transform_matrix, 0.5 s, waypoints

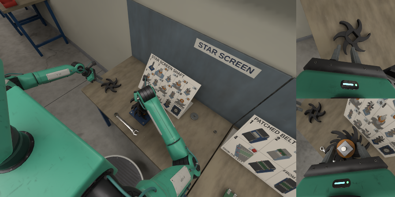R 545 47 214, 35 37 -86, 73 -68 0, 72. L 563 472 67, 44 -34 -83, -60 -80 1, 33. Base. Camera 147 -255 956, 46 30 -83, 57 -82 2
right matrix: 0.585 0.733 0.347 0.545 0.630 -0.681 0.374 0.047 0.510 0.000 -0.860 0.214; gripper: 0.072
left matrix: 0.666 -0.605 0.437 0.563 -0.499 -0.796 -0.343 0.472 0.555 0.010 -0.832 0.067; gripper: 0.033
base: 0.000 0.000 0.000

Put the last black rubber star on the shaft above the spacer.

right matrix: 0.586 0.731 0.349 0.535 0.630 -0.682 0.370 0.034 0.509 0.003 -0.861 0.239
left matrix: 0.666 -0.605 0.437 0.566 -0.499 -0.796 -0.343 0.468 0.555 0.010 -0.832 0.047
